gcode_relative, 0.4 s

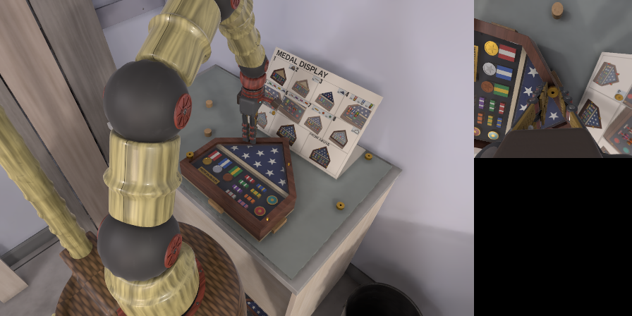R 601 221 106, 1 0 -100, 96 27 1, 23. Base. Camera -62 -291 909, 51 44 -74, 65 -76 0

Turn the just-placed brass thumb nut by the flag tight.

G91 G1 X0.0 Y0.0 Z0.0 A0.5 B0.3 C-51.3 S18.5
